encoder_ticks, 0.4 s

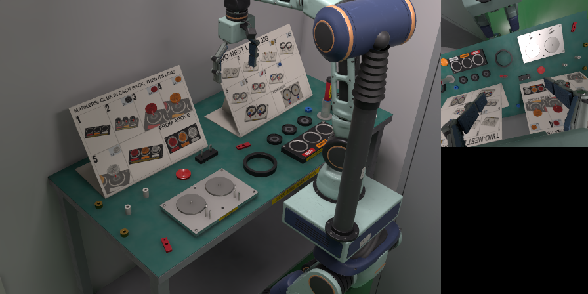R joints -19 3 -15 93 1 84 4, 432 32 1223, 0 0 -100, 0 100 0, 136. Torso joints 372. Base. Camera -610 1094 2055, 58 -56 -60, -69 -72 1
1831,2081,1875,3106,2057,3006,2091,136,372,0,0,2048

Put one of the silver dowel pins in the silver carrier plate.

1823,2132,1887,3123,2070,2939,2109,92,372,0,0,2048
